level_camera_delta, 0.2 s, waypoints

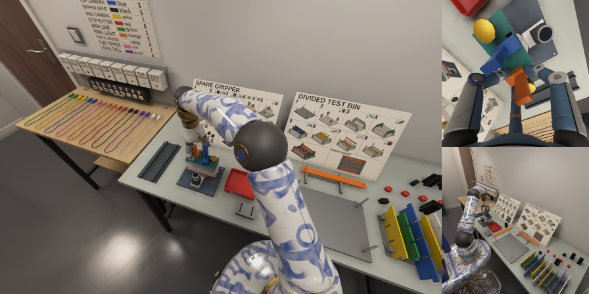R -99 560 472, 4 100 -3, -99 3 -11, 26, tips 0 -18 147, 24 13 147, -14 9 146. Base. Camera 1477, 0 75 67, 100 0 0

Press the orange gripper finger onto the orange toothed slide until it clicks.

R500504500500500500485t500507497i497500499m509492495 B500500500
